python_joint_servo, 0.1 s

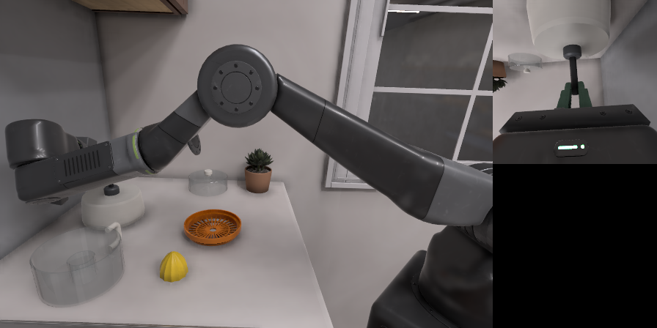R joints -45 74 34 -65 79 105, 758 376 151, 66 -59 -46, 66 75 0, 13. Torso joints 531. Camera 58 527 370, 71 -64 -31, -66 -75 3
arm.servo_j([-0.782, 1.298, 0.595, -1.129, 1.370, 1.830])
arm.gripper.move(0.013)
torso.move(0.531)

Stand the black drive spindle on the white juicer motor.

arm.servo_j([-0.783, 1.302, 0.598, -1.129, 1.367, 1.837])
arm.gripper.move(0.000)
